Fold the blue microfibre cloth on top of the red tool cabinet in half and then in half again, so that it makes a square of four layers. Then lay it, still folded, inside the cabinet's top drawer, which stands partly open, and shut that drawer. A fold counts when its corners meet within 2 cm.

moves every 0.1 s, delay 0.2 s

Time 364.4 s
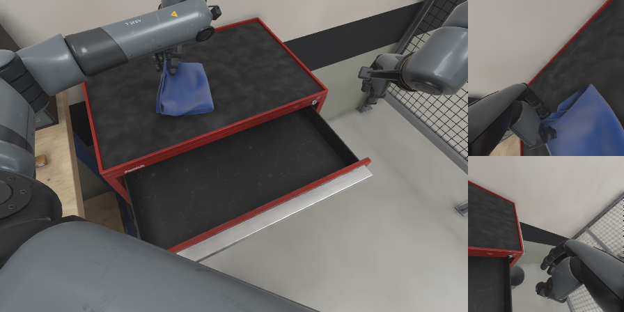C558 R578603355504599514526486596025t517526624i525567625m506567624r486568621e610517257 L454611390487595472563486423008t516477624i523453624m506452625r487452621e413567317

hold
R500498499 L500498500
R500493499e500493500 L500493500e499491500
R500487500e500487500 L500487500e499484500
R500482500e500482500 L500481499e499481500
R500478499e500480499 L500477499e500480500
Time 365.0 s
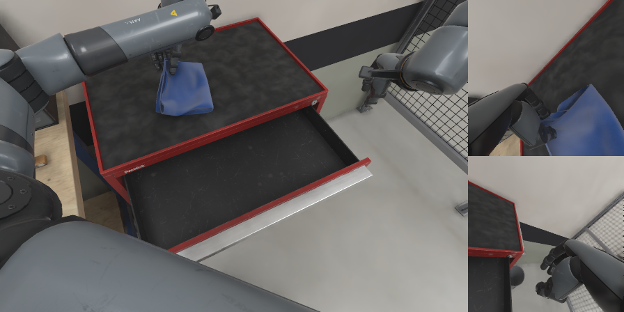C558 R578603354504599514526486596025t517526624i525567625m506567624r486568621e610517257 L454611390487595472563486423008t516477624i523453624m506452625r487452621e413566317

R500475500e501478498 L500475500e500478500
R500477500e500479499 L500477500e500478500
R500479500e500480499 L500478500e500480500
R500481500e500481500 L500481500e500482500
R500481500e500481500 L501481500e500481500
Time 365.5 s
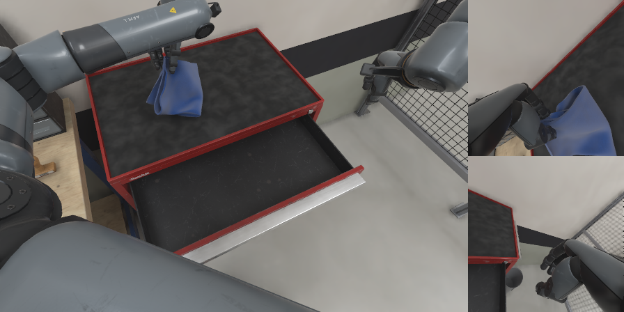C558 R578601355504599514526486596025t517526624i525567625m506567624r486568621e610517256 L454610390487595472563486423008t516477624i523453624m506452625r487452621e413565317

R500481500e500481500 L500481500e500481500
R500482499e500481500 L500481500e500481499
R500481499e500480500 L500481499e500481500
R500481500e500480500 L500481499e500480500
R500480500e500481500 L500480500e500480500
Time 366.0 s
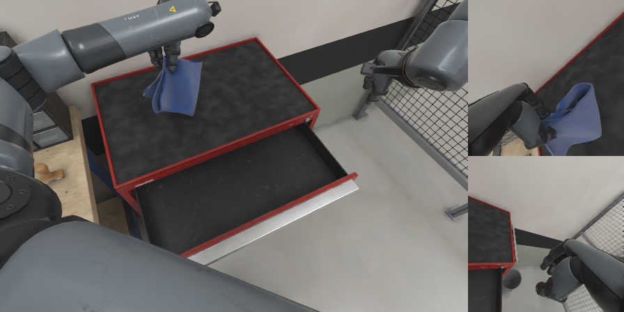C558 R578601354504599514526486596025t517526624i525567625m506567624r486568621e610516256 L454609390487595472563486423008t516477624i523453624m506452625r487452621e413565317

R500480500e500481500 L500480500e500481500
R500481500e500481500 L500481500e500481500
R500481500e500481500 L500481500e500481500
R500482499e500481500 L500481500e500481500
R500482499e500481500 L500481499e500481500
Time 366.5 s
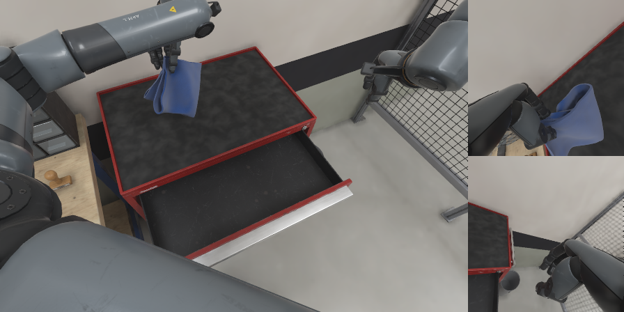C558 R578601355504599514526486596025t517526624i525567625m506567624r486568621e610516256 L454609390487595472563486423008t516477624i523453624m506452625r487452621e413565317

R500482500e500482501 L500482499e500482499
R500485500e500482502 L500485500e500482499
R500491500e500487502 L500491500e500487500
Re500494501 L500496500
R500499500
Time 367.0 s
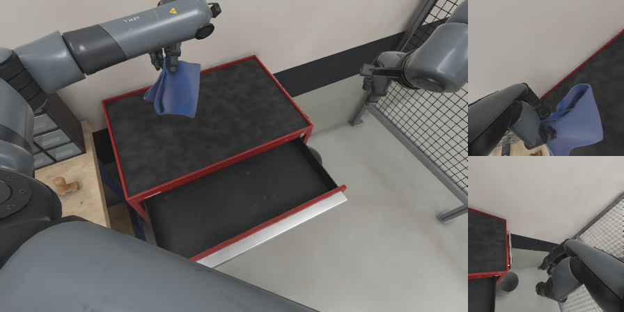C558 R578602355504599514526486596025t517526624i525567625m506567624r486568621e610517257 L454610390487595472563486423008t516477624i523453624m506452625r487452621e413566317

hold
hold
hold
hold
hold
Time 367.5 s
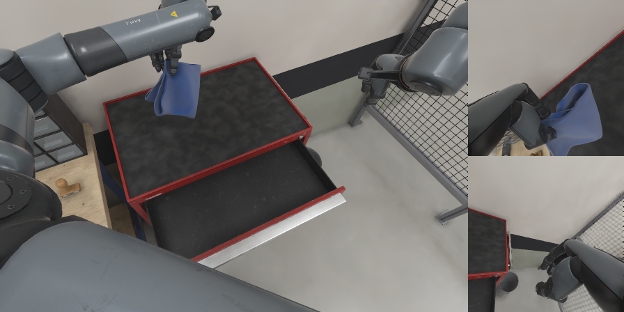C558 R578603354504599514526486596025t517526624i525567625m506567624r486568621e610517257 L454611390487595472563486423008t516477624i523453624m506452625r487452621e413566317

hold
hold
hold
hold
hold
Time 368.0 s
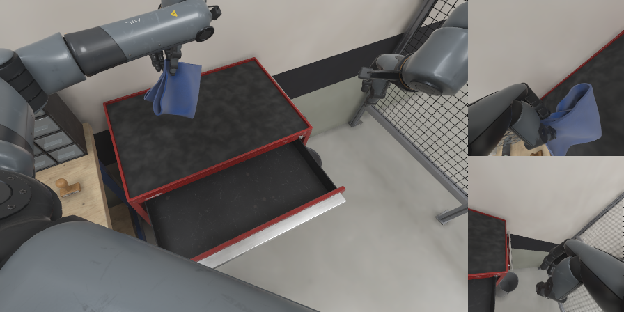C558 R578603354504599514526486596025t517526624i525567625m506567624r486568621e610517257 L454611390487595472563486423008t516477624i523453624m506452625r487452621e413566317

hold
hold
hold
hold
hold
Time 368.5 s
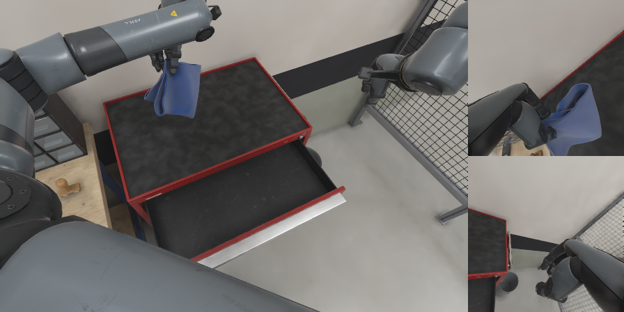C558 R578603355504599514526486596025t517526624i525567625m506567624r486568621e610517257 L454611390487595472563486423008t516477624i523453624m506452625r487452621e413566317

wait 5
L500500499500494500500
L501500497500488500500
L502500497500486500500e507497505
L502499497500486500500e506493505
L500499497500486500500e505491505
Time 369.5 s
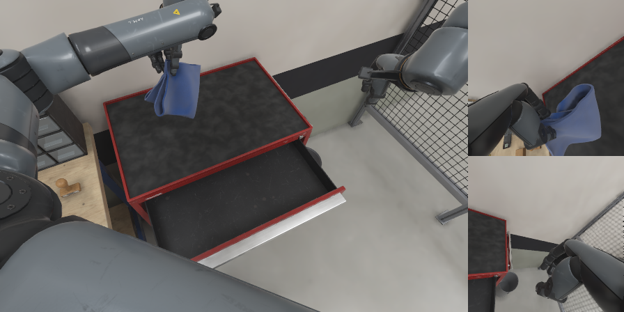C558 R578603355504599514526486596025t517526624i525567625m506567624r486568621e610517257 L455611389490595471571486431008t516477624i523453624m506452625r487452621e414567318

L500500497500486500500e505491505
L500499497500486500500e505490505
L501499497500486500500e506490505
L501500497500486500500e506490505
L501500497500485500500e505490504
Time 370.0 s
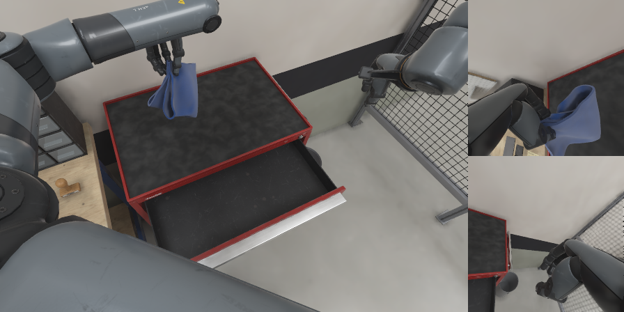C558 R578603355504599514526486596025t517526624i525567625m506567624r486568621e610517257 L455611388498595470587486452008t515476623i523453624m506452625r487452621e417562321

L500499497500485500500e505490504
L500499497500486500500
L501499497500486500500e505493503
L501500497499487500500
L500498498500492499500e501494501
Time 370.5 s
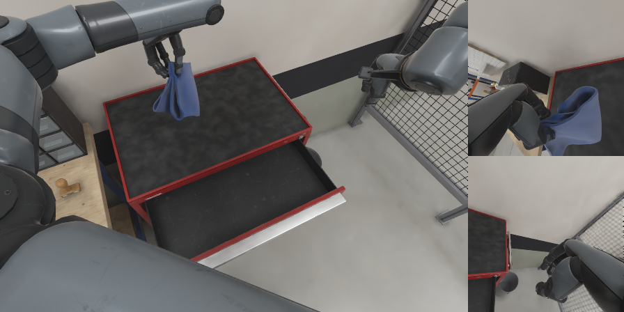C558 R578603355504599514526486596025t517526624i525567625m506567624r486568621e610517257 L456611386506595470596486477008t514476623i523453624m506452625r487452621e420558323

L500500499500497499500
hold
L500500499
hold
hold
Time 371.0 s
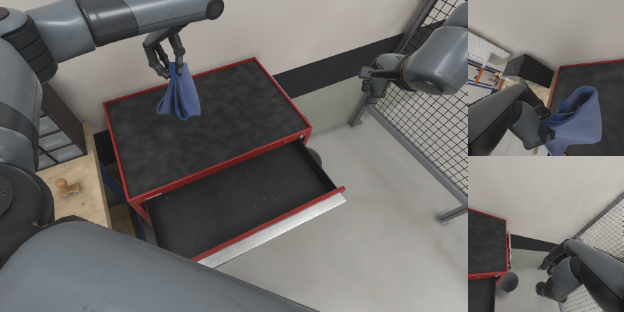C558 R578603355504599514526486596025t517526624i525567625m506567624r486568621e610517257 L456611385510595471598486487008t513476623i523453624m506451625r487452621e421555324

hold
hold
hold
hold
hold
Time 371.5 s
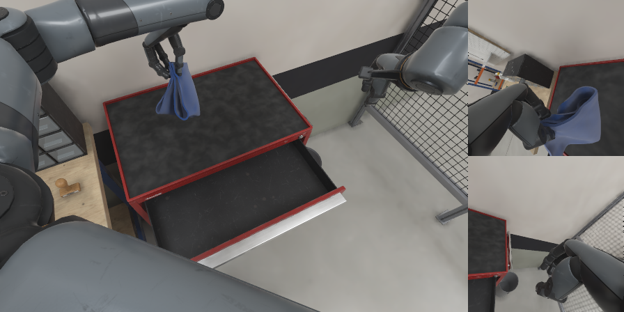C558 R578603354504599514526486596025t517526624i525567625m506567624r486568621e610517257 L456611385510595471598486487008t513476623i523453624m506452625r487452621e421555323

hold
hold
hold
hold
hold
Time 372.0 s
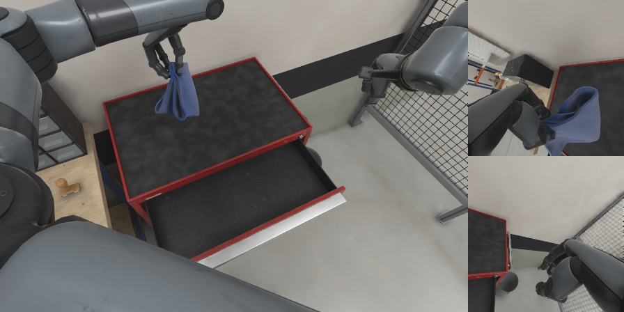C558 R578603354504599514526486596025t517526624i525567625m506567624r486568621e610517257 L456611385510595471598486487008t513476623i523453624m506452625r487452621e421555323

hold
hold
hold
hold
hold
